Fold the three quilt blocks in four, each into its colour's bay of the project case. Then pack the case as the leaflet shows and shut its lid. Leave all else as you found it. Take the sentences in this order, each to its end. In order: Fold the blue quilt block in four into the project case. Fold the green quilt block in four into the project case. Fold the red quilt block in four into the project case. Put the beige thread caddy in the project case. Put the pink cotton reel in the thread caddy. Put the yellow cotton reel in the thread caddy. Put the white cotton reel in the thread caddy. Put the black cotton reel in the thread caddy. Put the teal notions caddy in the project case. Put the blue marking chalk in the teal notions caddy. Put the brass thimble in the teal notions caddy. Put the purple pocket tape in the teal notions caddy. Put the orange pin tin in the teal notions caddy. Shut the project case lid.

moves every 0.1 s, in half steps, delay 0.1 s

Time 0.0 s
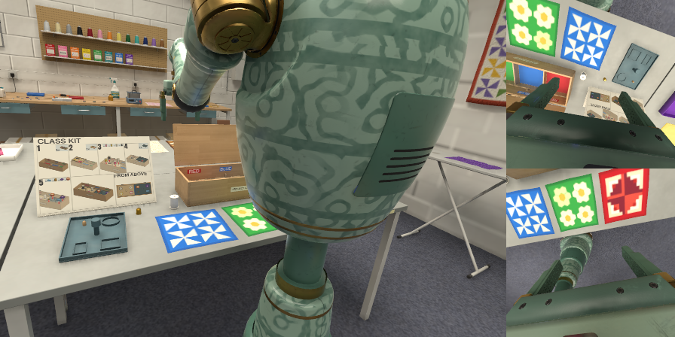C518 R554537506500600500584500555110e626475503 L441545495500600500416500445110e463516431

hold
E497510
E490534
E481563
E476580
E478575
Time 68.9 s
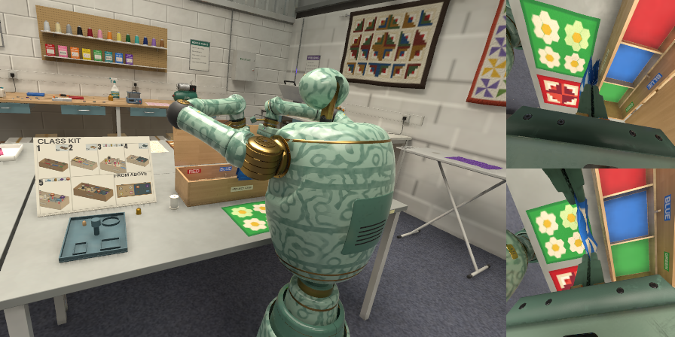C518 R518585558485598491449500586002e598535576 L497584545523596514449499586002e447537476

R461498551505500503500 L463498552505500503500
R463498550505500503500 L464498551505498503500
R464498551505500503500 L465498549506498502500
R464498551505500503500 L465500549506500502500
R465496549505500503500 L466500547505500503500
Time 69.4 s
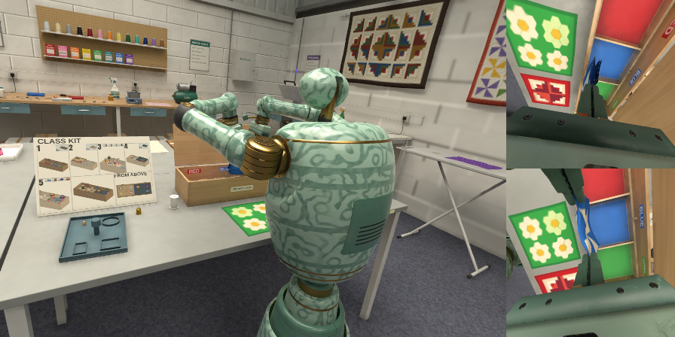C518 R508585572483598494449496586002e591538575 L487584559521596518449495586002e450539481

R466498547507500504500 L466498547507500504500
R469500547508500506500 L468500548508500506500
R470504550510500507500 L470504550508498506500
R469514554512500508500 L469514554512498508500
R468526553512500508500 L468526556513500509500
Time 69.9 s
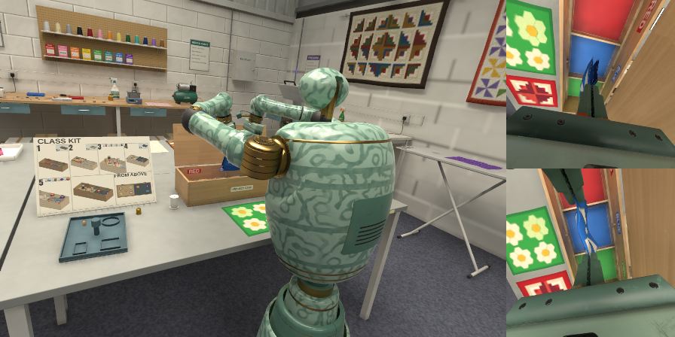C518 R499586585479598500449489585002e583541573 L479585572518596523449489585002e455542488

R469534551513500509500 L470536552514500507500
R471542548516500508500 L474542547514500507500
R478546533513500509500 L481546536513498509500
R486548522512500508500 L486548524513498509500e497524501
R494552513512500508500 L493552514513500506500e490524493
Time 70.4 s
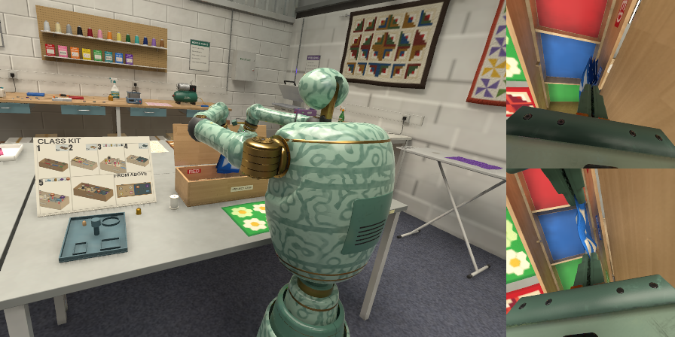C518 R492597597473596510450477583002e577549571 L472596584512593534450476583002e460550494

R496558507510500507500 L496558507509500504500
R494558508507500504500 L494560508507500504500
R492554512e492524494 L492556512
R490542515502500501500 L492542516
R490526515 L492526516
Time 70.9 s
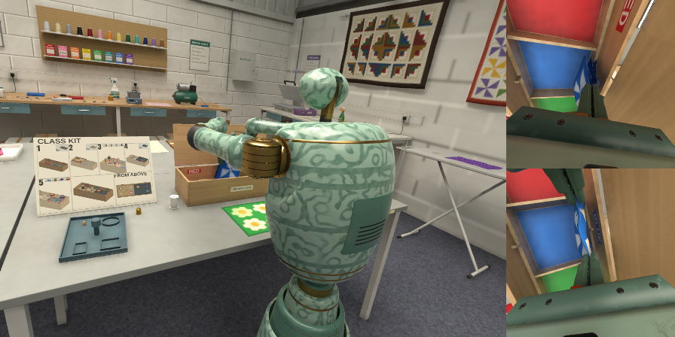C518 R490611600470594516451470582002e577557572 L470611588509592539451470582002e459558494

R496514509 L494512508
hold
L500498500502500501500
hold
hold
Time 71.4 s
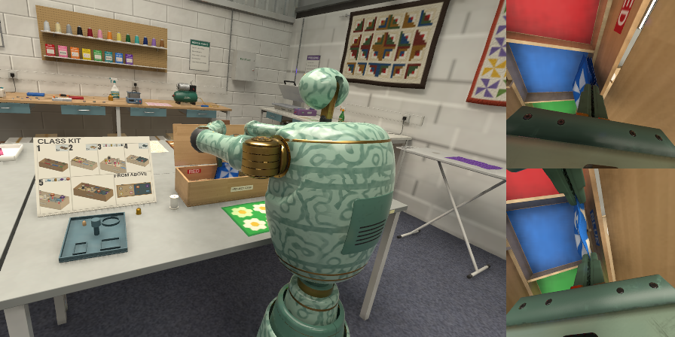C518 R489614602469594516451470582002e575559570 L469614590508592539452469582002e462560495

R500498500
hold
hold
L501496498
hold
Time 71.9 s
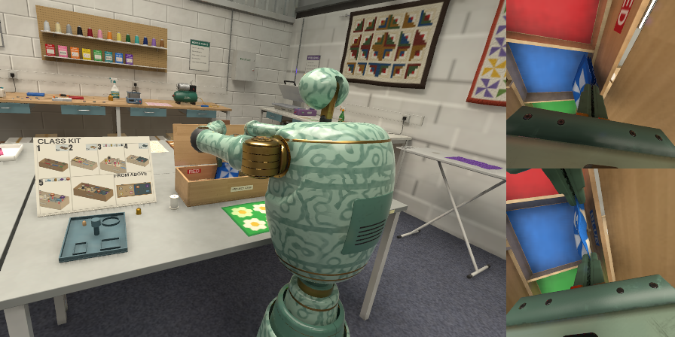C518 R489614602470594516451470582002e575559570 L469614590508592539452469582002e462560496

L501498498
hold
hold
hold
hold
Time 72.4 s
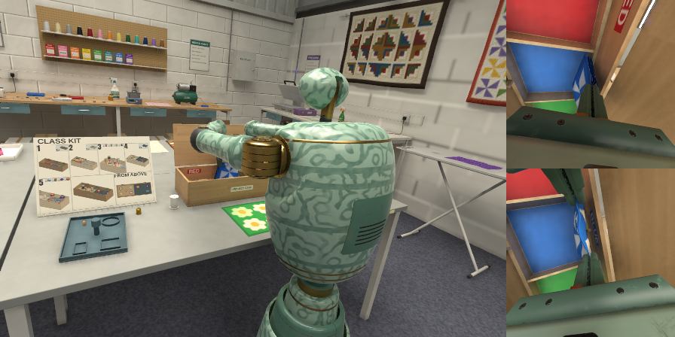C518 R489614602470594516451470582002e575559570 L469614590508592539452469582002e461560495

R504500493498500499500 L504500493498500499500
R509502487497500498500 L507504486497500498500
R513506480495500497500 L513508477495500497500
R515510474492500494500 L518512473492500494500
R516514472492500494500 L516514472492500494500
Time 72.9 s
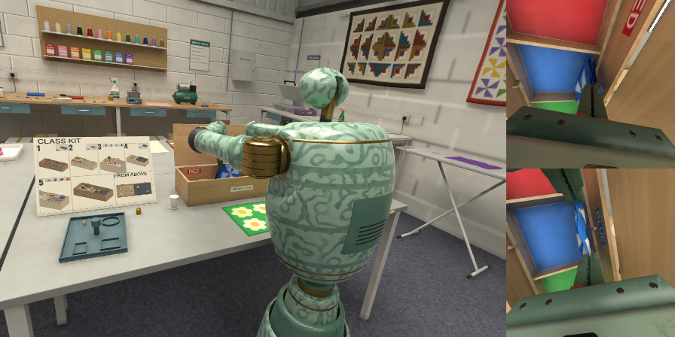C518 R491615599471595514451473583002e576559571 L471615586510592537451472583002e460560494

R516516472492500494500 L515516474492500494500
R517520475492500494500 L514520476492500494500
R515522477492500494500 L515522477492500494500
R514524478491500496500 L513524477492500494500
R513522477491500496500 L513524477492500494500
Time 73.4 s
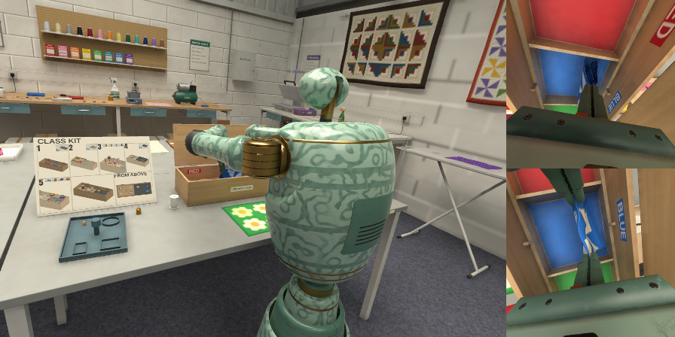C518 R495621592476597506450482585002e579561572 L475620580515594530450481584002e458562492

R513524477492500494500 L514524478492500494500
R513526477492500494500 L513524480491500496500
R512524479492500494500 L512524479491500496500
R512522482492500494500 L512524479492500494500
R510524481492500494500 L512524479493500496500
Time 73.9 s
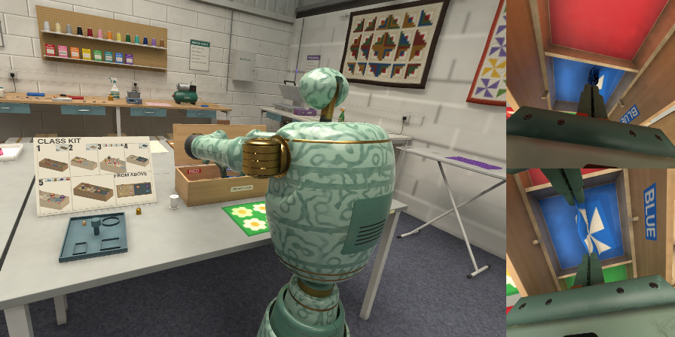C518 R498627587481598498449491586002e580565572 L478627574519596522449490585002e458565491

R510526481493500496500 L510526481493500496500
R512526482493498496500 L512526482492500494500
R512524482492498497500 L512524482493500496500
R510520485494500498500 L510520485495500497500
R507514490497500498500 L508514488495500497500
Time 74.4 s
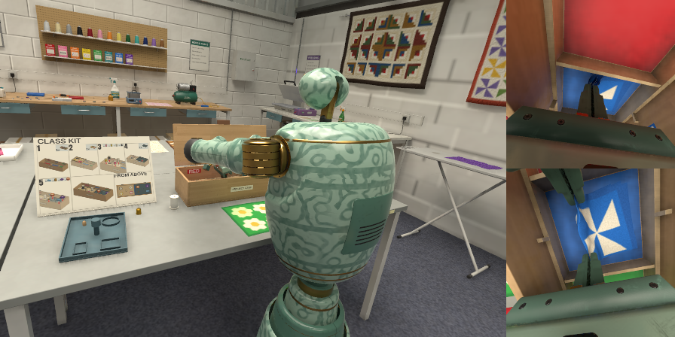C518 R501634582484598491449499586002e580569571 L480634570523596516449498586002e457569490

R504506493 L504506493e501496503
R502502497498500499500
hold
hold
hold
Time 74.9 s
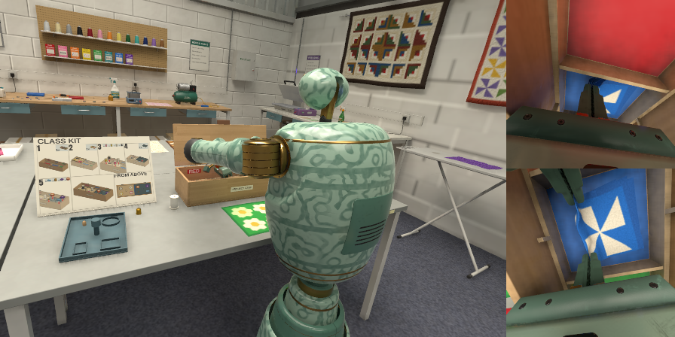C518 R502636581485598490449501586002e580570571 L481636568524596514449500586002e457569490

L500500500
R501498498
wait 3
R500498500500500500515 L501498498500500500515
R498498499502500501540 L501496498501500503540
R498494499502500501533 L500490500501500503533
R500486500 L499482502
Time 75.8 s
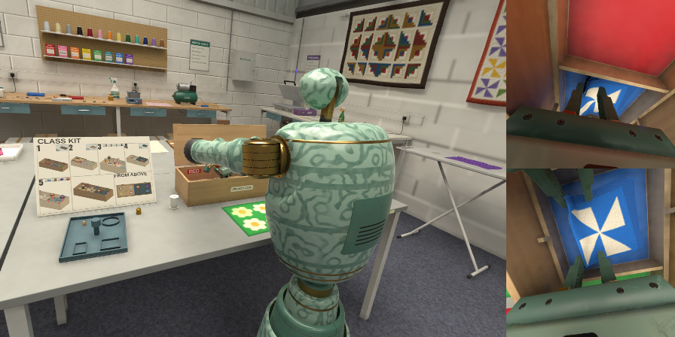C518 R502636581485598490449501586041e580570571 L481636569523596514449500586041e457569490

R498464503e498474503 L498460503
R497440505e498460506 L498440503
R499426502 L499428502
R502428497 L501426498
R503428495 L503428495
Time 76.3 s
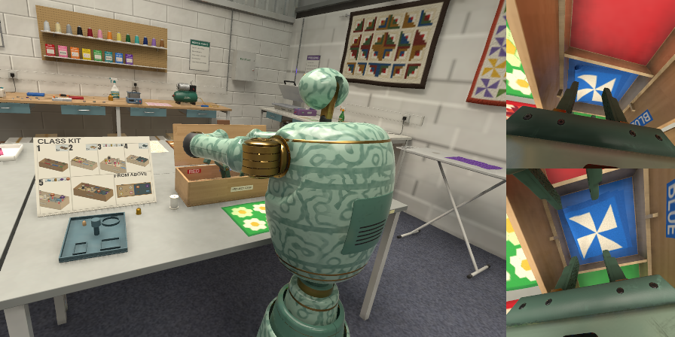C518 R501625582485598491449500586044e580563573 L481624569523596515449499586044e456563490

R504432493 L503432492
R504444493 L506444492
R504460493 L504460493
R503478495 L502478497
hold
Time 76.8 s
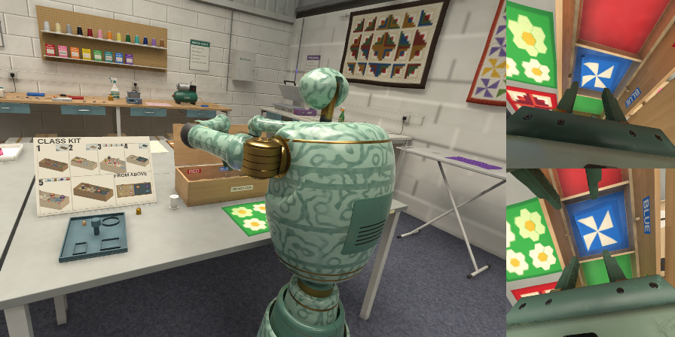C518 R502609580485598491449500586044e582554574 L481608568523596515449499586044e454554489

hold
hold
B497497500
B487491500
B475484500
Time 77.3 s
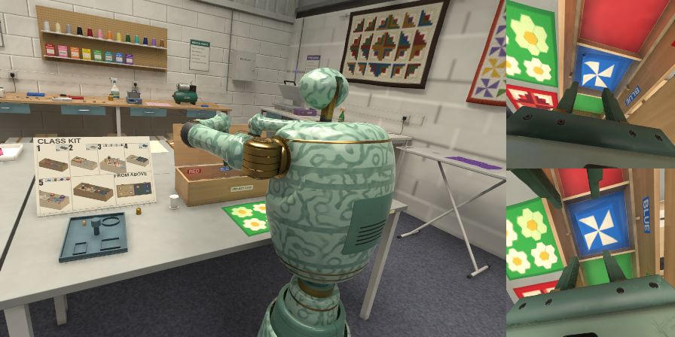C518 R503609580485598491449500586044e583554574 L482608568523596514449500586044e455554489

B467479501
B466477502
R500500500 B471481500
B481488500
hold
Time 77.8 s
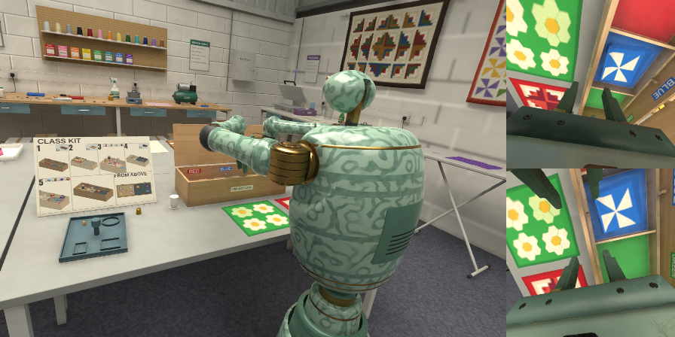C518 R521608572484598491449500586044e599554566 L500607560523596514449499586044e471554481

hold
hold
hold
hold
hold
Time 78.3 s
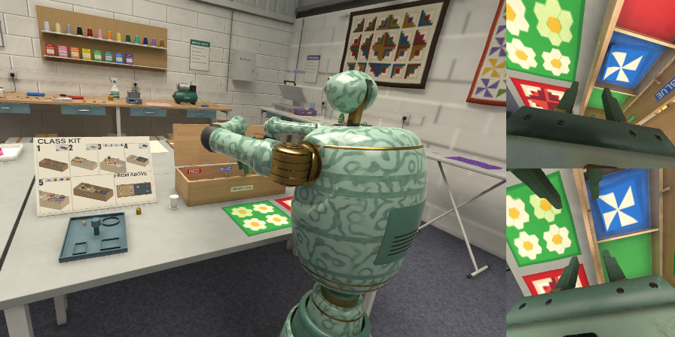C518 R521608572485598491449500586044e601554565 L501607559523596514449499586044e473554480

hold
hold
hold
R503498495501494498500 L504498486499494502500
R504498491501486498500 L508500469496486502500
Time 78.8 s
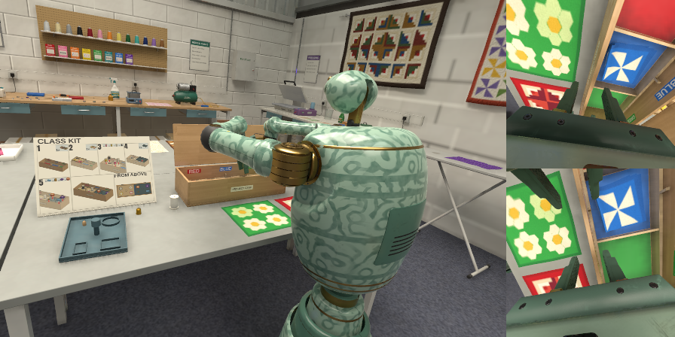C518 R521608572485598491449500586044e601554565 L501607559523596514448499586044e473554480

R505498484504476498500 L512498453496478502500
R507498483504472498500 L514498442495472504500
R506498480504470498500 L515498438492468504500
R506498480505468496500 L516500439492468504500
R504498479505468496500 L517500442492468504500
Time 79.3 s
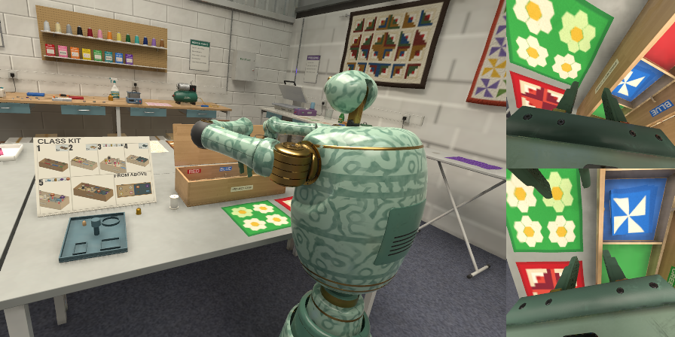C518 R522608568489599491430499571044e601554565 L504607546515598515429501571044e467550472

R503498478505468496500 L517500444492468504500
R503498478505468496500 L519500446492468504500
R502498479504468498500 L518500447492468504500
R500498478504468498500 L520500451491468503500
R498500477505468496500 L521500454491468503500
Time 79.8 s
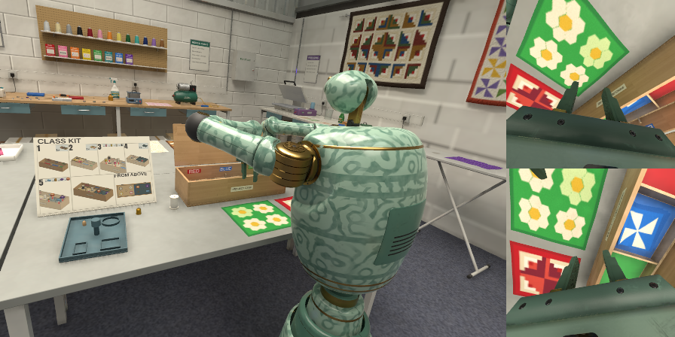C518 R523608562495600493412499547044e599554564 L508608531507599512412500547044e464543466

R498500477505468496500 L520500458492470504500
R497500479504468498500 L521500461493470503500
R495502478503468499500 L524502463494468501500
R495506475503468499500 L524506463496468499500
R493512474502468501500 L525512466496468499500
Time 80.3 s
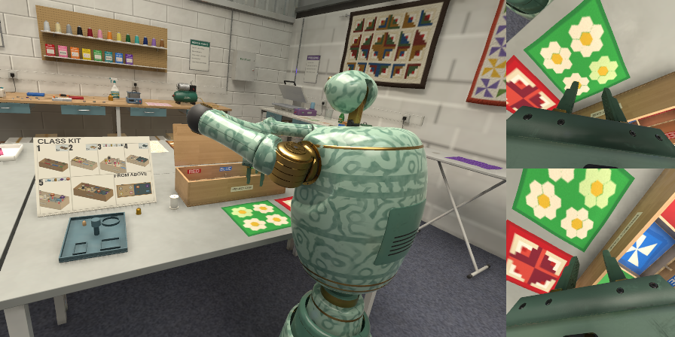C518 R522608556499600495402500519044e595555563 L514608521502600508402500519044e465537465

R490516475502468501500 L524516468496468499500
R489520473503468499500 L525520469496468499500
R487522472503468499500 L526522472496468499500
R487526470502468501500 L525526473496468499500
R485530471502468501500 L527528474497468498500
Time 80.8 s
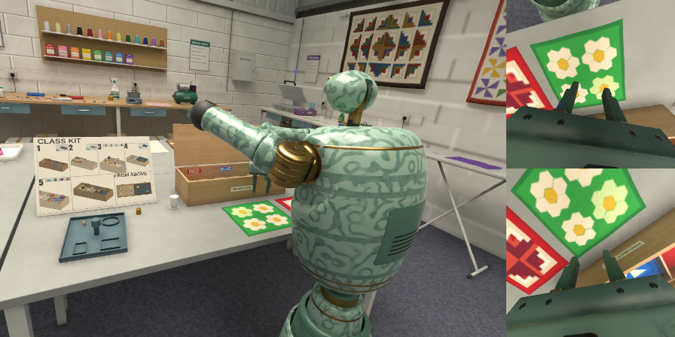C518 R519614549500600497401500489044e591560560 L520614513500600505401501489044e467534468

R482532469502468501500 L527532477496466499500
R480532468502468501500 L527534477496468499500
R480534468502468501500 L529534481497468501500
R479534470502468501500 L528532483498468499500
R483530475502474501500 L525528488498474499500
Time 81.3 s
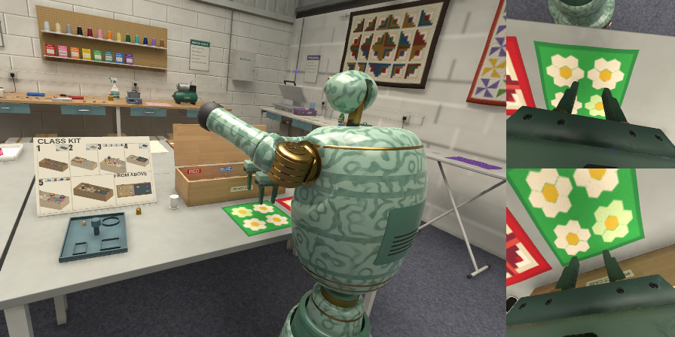C518 R514623541500600498409500460044e586567555 L528623507499600501409500459044e471535474

R487520480502482501500 L517520492498482499500
R495510489502490501500 L509510497
hold
R500500500 L501498498500500500500
hold
R500502500 L500502500
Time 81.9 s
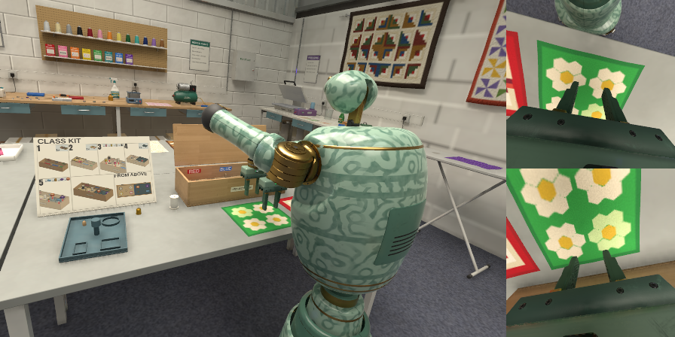C518 R512627538500600499414500449044e583571552 L531626506500600500414500449044e474537478

R501518498 L498520499
R501538498 L499538497
R501546498 L498546499
R500546500 L498548499500498500500
R500546500502500501500 L500548500
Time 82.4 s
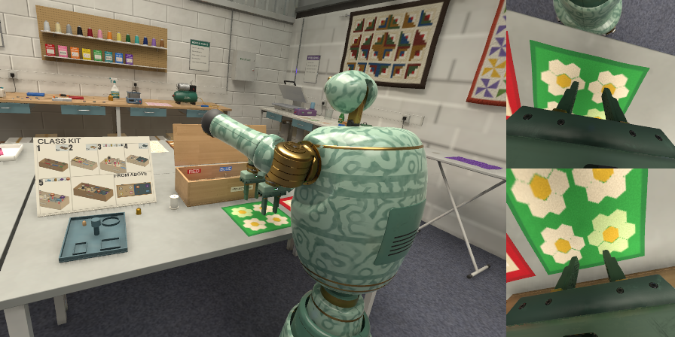C518 R512634538500600499414500449044e583575551 L530633506500600500414500449044e474542479

R501542498 L501544498500500500500
R501526498 L501526498
hold
hold
hold
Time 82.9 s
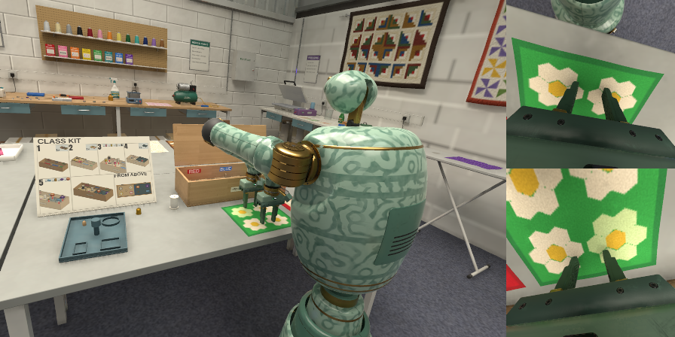C518 R512642538500600500414500449044e583580549 L530642505500600500414500449044e474549481

L500500500
R500502500 L500502500
R500504500 L500504500
R500506500 L500504500
R501506498 L501506498
R501506498 L501506498
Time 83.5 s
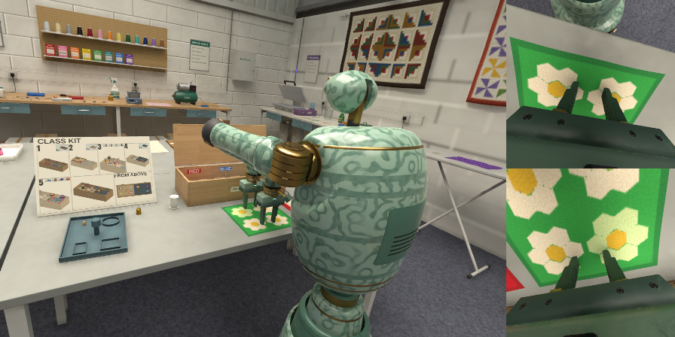C518 R511643538500600500414500449044e583581549 L530643506500600500414500449044e474550481

R501506498 L500506500
R500506500 L500506500
R500506500 L501506498
R500498500 L501498498
hold
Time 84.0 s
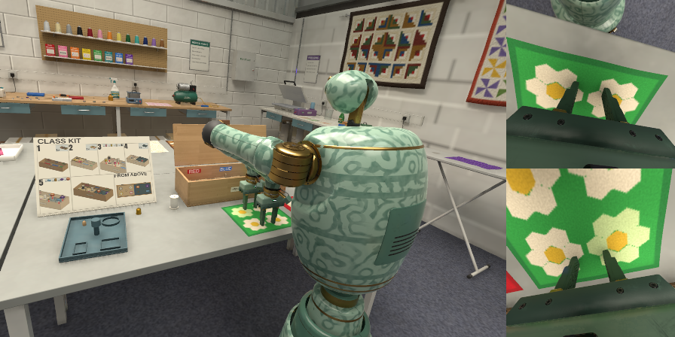C518 R512644538500600500414500449044e583582548 L530644506500600500414500449044e474551481

hold
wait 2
L500500500
R501500498
R501502498 L500502500
R500506500 L500504500
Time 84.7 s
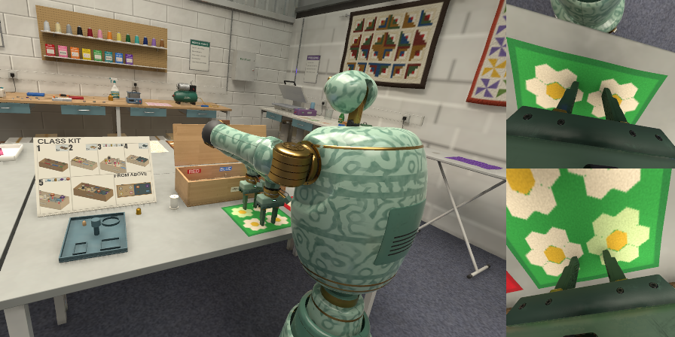C518 R511644538500600500414500449044e583582548 L530644506500600500414500449044e474551481

R500506500
R500508500500500500490 L500504500500500500492
R500506500500500500490
R502506501500502500503
hold
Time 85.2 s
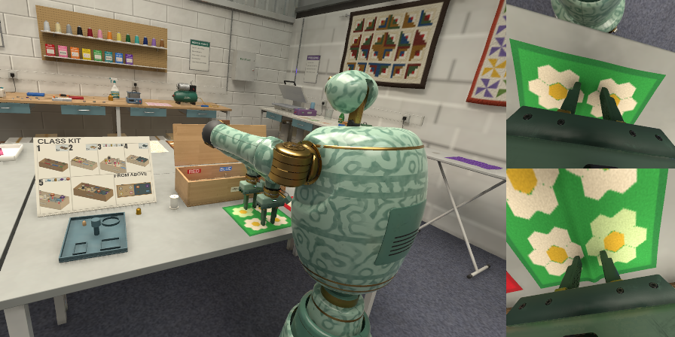C518 R511644538500600500414500449035e583582548 L530644506500600500414500449036e474551481

R502504501500500500493 L498506499500500500495
L498504499
hold
R500506500
R500506500500500500495 L501504498500500500494
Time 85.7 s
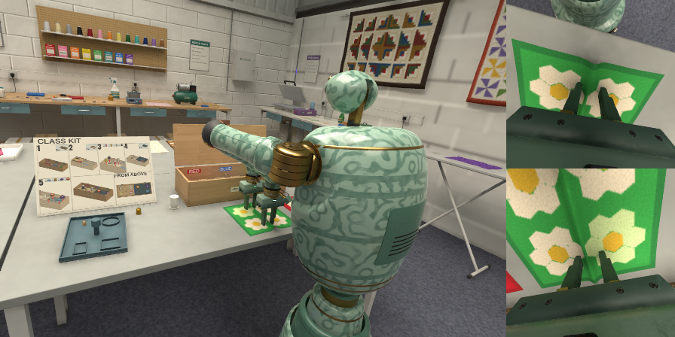C518 R511644538500600500414500449031e583582548 L530644506500600500414500449031e474551481

hold
R500504500
hold
R500504500500500500494 L498504499500500500495
hold
R502506501
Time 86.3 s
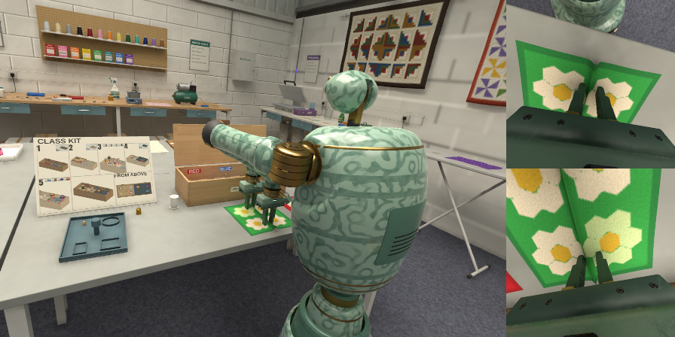C518 R511644538500600500414500449020e583582548 L530644506500600500414500449021e474551481

hold
R502504501500500500495 L500506500497500501494
hold
R500506500 L500504500500500500500
hold
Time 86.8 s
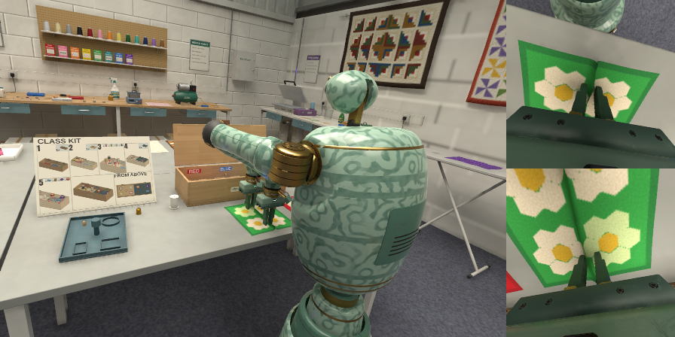C518 R511644538500600500414500449015e583582548 L530644506500600499414500449015e474551481

R500506500500500500494 L499504497500500500495
hold
hold
R500504500
R500504500501500498497 L500506500500500500497
hold
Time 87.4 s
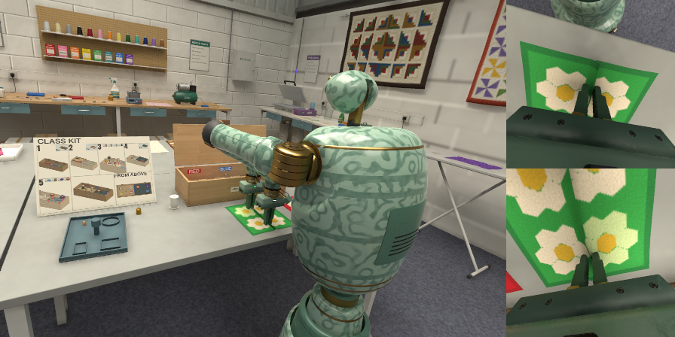C518 R511644538500600500414500449003e583582548 L530644506500600500414500449004e474551481

R500506500500500500505 L498504499500500500504
hold
R503504499500502500495 L498504499500500500495
hold
R500506500
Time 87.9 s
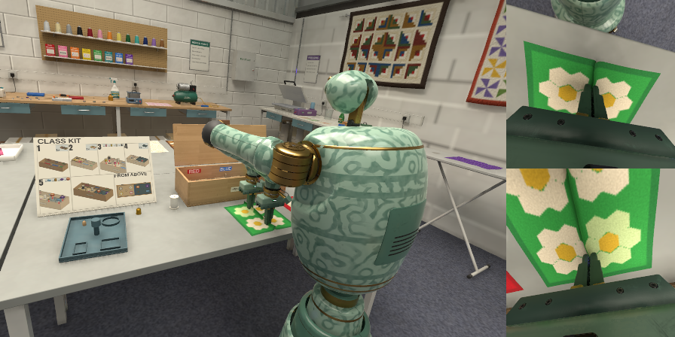C518 R511644538500600500414500450002e583582548 L530644506500600500414500449002e474551481

hold
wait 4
R502496501 L498498499
R502486501 L499488497
R500472500 L501472498
R499462497 L501462498
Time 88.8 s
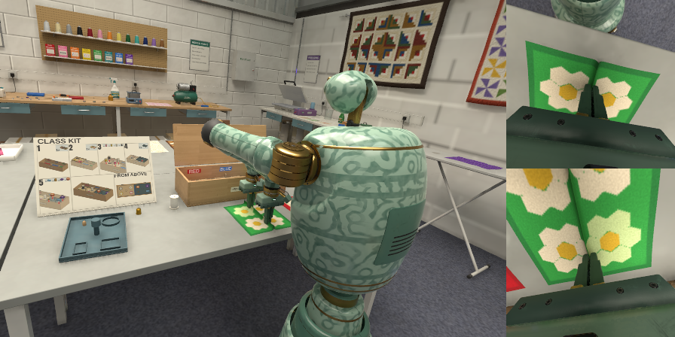C518 R511642538500600500414500450002e583581549 L530643505500600500414500449002e474550481

R499458497 L499460497
R498460496 L498460499
R497460498 L497460498
R495460497 L495462497
R493460496 L495462497
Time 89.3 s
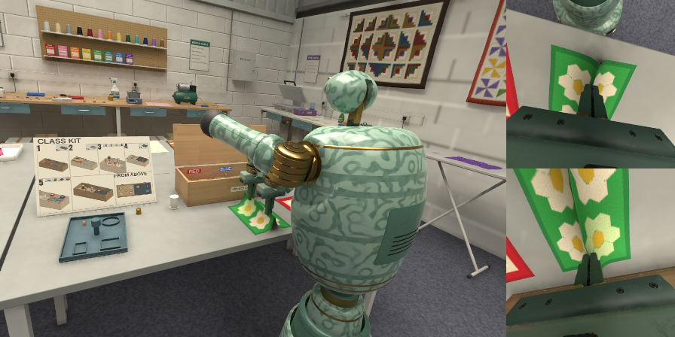C518 R511632537500600500414500450002e582575551 L529632505500600500414500449002e473542478

R494460494 L496460495
R493460496 L494460494
R493462496 L492462494
R492462494 L492462494
R490464493 L490462493
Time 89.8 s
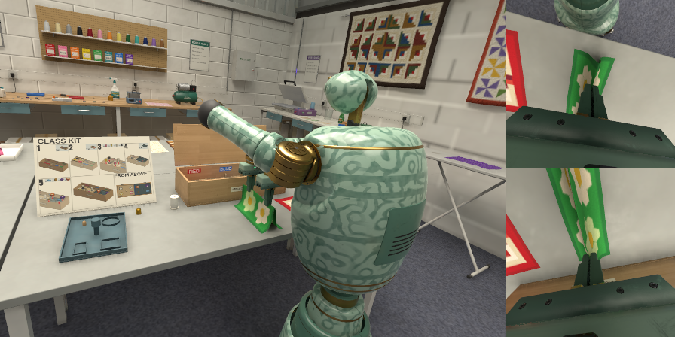C518 R509621536500600500414500450002e580569551 L528621504500600500414500449002e471534474

R492470494 L492470494
R493478496 L494478494
R496488499
hold
hold
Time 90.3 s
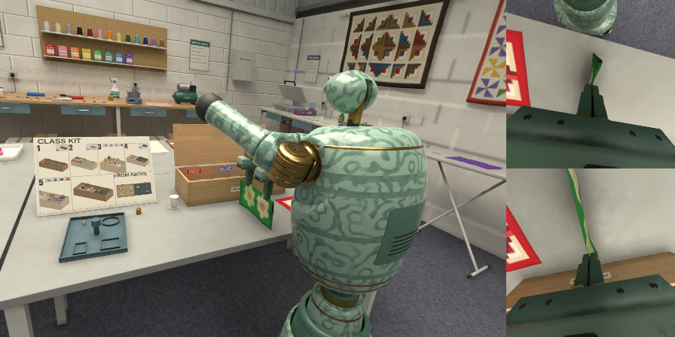C518 R507616535500600500414500450002e578564549 L526616503500600500414500449002e470529469

hold
hold
R501498498
hold
hold
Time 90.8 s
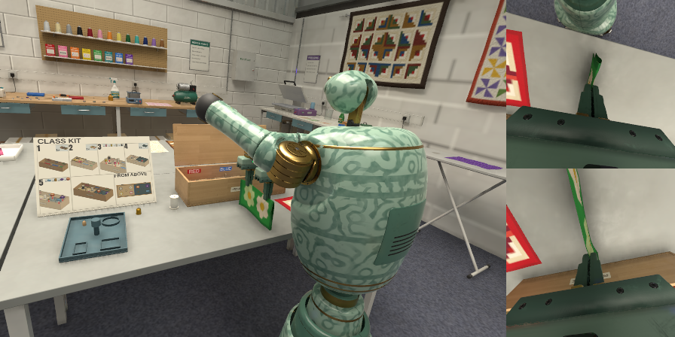C518 R507615535500600500414500450002e578564549 L526616503500600500414500449002e470529470

hold
hold
hold
hold
hold
R508500503499500502500 L505498503499500502500
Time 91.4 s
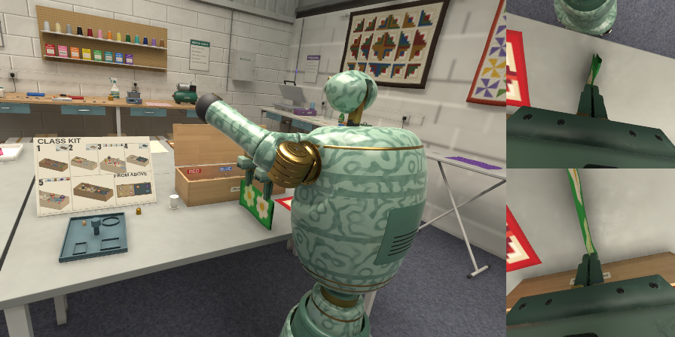C518 R507615535500600500414500450002e578564549 L526616503500600500414500449002e470529470

R514502507 L512500508
R522504510498500503500 L518502512498500503500
R526506512497500505500 L522506514497500505500
R526508512497500505500 L524506514497500505500
R524510511497500505500 L523508513498500503500
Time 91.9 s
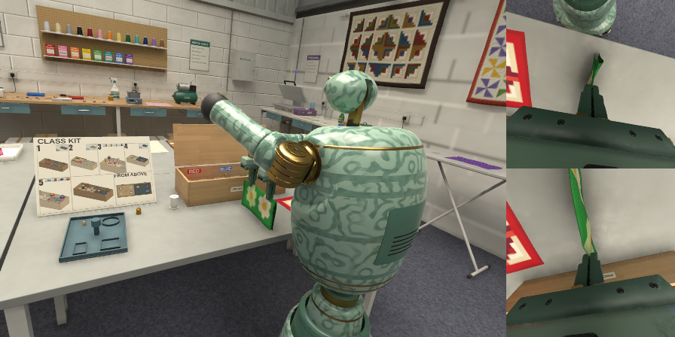C518 R511616537497600499414497450002e583566554 L529616505498600498414497449002e475528475

R521514512497500505500 L521512512499500504500
R521516512 L519516510498500506500
R522520510498500503500 L522518510497500505500
R521522512497500505500 L522520510498500503500
R519522510497500505500 L521522509498500503500
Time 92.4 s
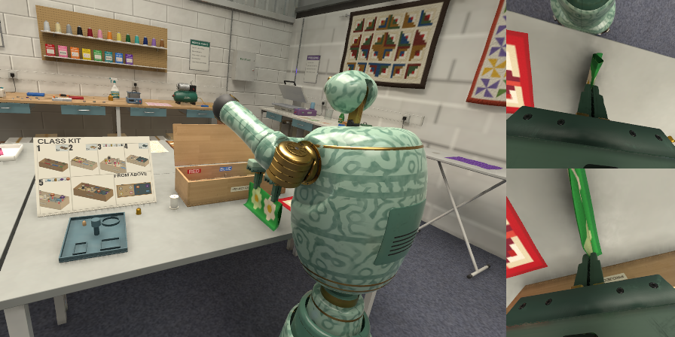C518 R517621540493600496414492450002e591570558 L535620509493600496414492449002e482529483

R519524510497500505500 L519524510498500503500
R519524510 L519526510499500504500
R519526510499500504500 L521526509498500506500
R519524508498500506500 L518524509
R521524509497500505500 L519524510498500503500
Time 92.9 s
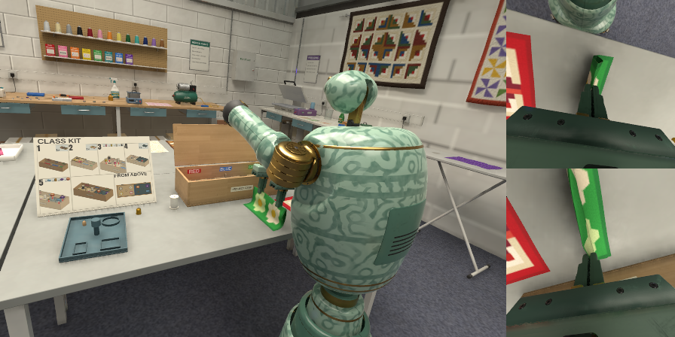C518 R522627544489599494414488450002e599577561 L540627511489599493415487449002e490533491

R521522512497500505500 L519524510497500505500
R521520509497500505500 L521522512498500506500
R522520510497500505500 L522520510499500504500
R519520510497500505500 L521520509498500503500
R519520510 L521518509497500505500
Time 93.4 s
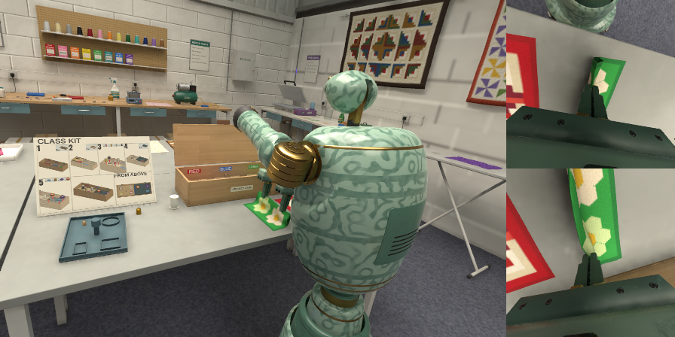C518 R527633546484598491415482450002e608582562 L545633515485598491415483449002e499538496

R522520510499500504500 L521518512497500505500
R522520510498500506500 L521520512498500506500
R521518512497500505500 L521520512499500504500e527528513
R521520512497500505500 L521520512499500504500e519538510
R519518510497500505500 L519520510498500503500e517542511
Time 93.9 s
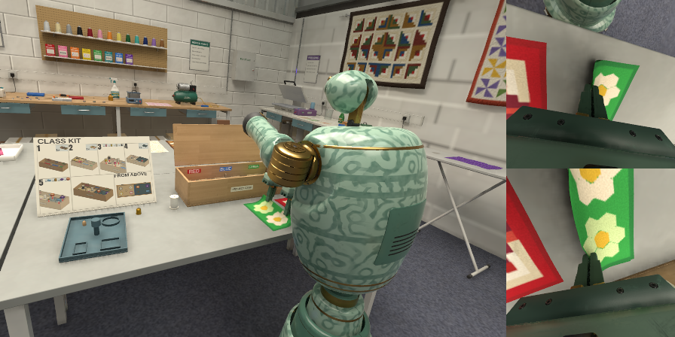C518 R533639549480597489416478451002e616587563 L551639518480597489416477450002e507544501

R516516508498500503500 L517516507498500503500e513536509
R511512505498500503500 L513510506e511526505
R506504502 L507504504501500503500e506514502
hold
R500500500
